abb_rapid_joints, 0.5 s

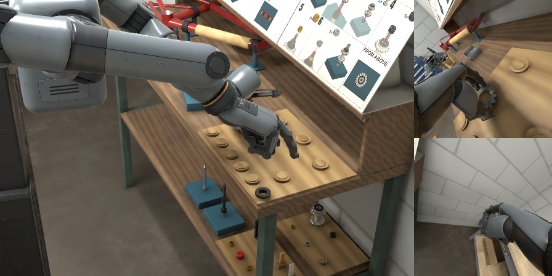R joints 64 147 -75 140 -96 36 -134, 378 -388 363, 9 -3 -100, 94 -34 9, 0, tips 35 77 95, 30 110 121, 6 40 65, -13 38 60. L joints 34 37 -66 88 25 -101 140, 526 232 31, 0 0 -100, -13 -99 0, 54, tips 17 -10 124, 27 -81 125, 6 -80 124, -13 -41 59. Torso joints 794. Base. Camera 53 -1368 1094, 19 81 -56, 97 -22 0
T_ROB_R: MoveAbsJ [64.4,146.8,-75.0,140.4,-96.1,36.4,-134.4], vmax, fine, tool0;
T_ROB_R: g_MoveTo 0.0;
T_ROB_R: Set_thumb [34.7,76.7,94.5];
T_ROB_R: Set_index [29.5,110.1,120.6];
T_ROB_R: Set_middle [5.6,39.9,64.6];
T_ROB_R: Set_ring [-13.0,37.6,59.6];
T_ROB_L: MoveAbsJ [34.3,37.0,-66.4,87.6,24.8,-100.6,140.3], vmax, fine, tool0;
T_ROB_L: g_MoveTo 54.2;
T_ROB_L: Set_thumb [16.9,-9.9,124.0];
T_ROB_L: Set_index [26.6,-80.9,124.9];
T_ROB_L: Set_middle [5.6,-80.4,124.4];
T_ROB_L: Set_ring [-13.4,-41.3,59.1];
Set_torso [793.8];
Set_base [0.0,0.0,0.0];

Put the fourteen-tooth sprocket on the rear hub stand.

T_ROB_R: Set_thumb [34.8,76.7,94.5];
T_ROB_R: Set_index [29.4,109.5,120.3];
T_ROB_R: Set_middle [5.6,39.9,64.5];
T_ROB_R: Set_ring [-12.8,37.6,59.5];
T_ROB_L: MoveAbsJ [34.1,39.4,-67.3,90.9,23.4,-99.3,137.4], vmax, fine, tool0;
T_ROB_L: g_MoveTo 39.2;
T_ROB_L: Set_thumb [17.4,-16.6,123.8];
T_ROB_L: Set_index [26.7,-78.5,124.0];
T_ROB_L: Set_middle [5.6,-78.1,124.6];
T_ROB_L: Set_ring [-13.3,-41.4,59.0];
